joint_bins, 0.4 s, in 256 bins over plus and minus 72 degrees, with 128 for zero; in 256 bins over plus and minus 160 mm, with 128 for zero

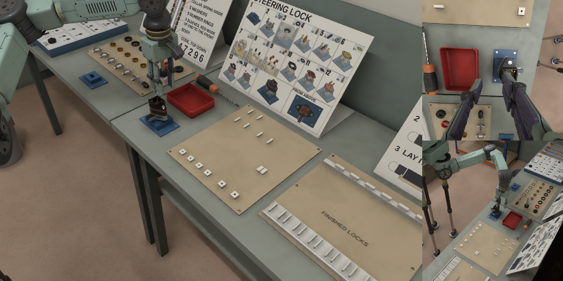R joints -52 101 77 104 76 99 39, 701 -16 114, 0 0 -100, -100 7 0, 38. Torso joints 600. Base. Camera 154 -678 682, 55 49 -68, 66 -75 0

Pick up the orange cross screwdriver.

143 125 137 94 137 126 151 81 128 128 128 128
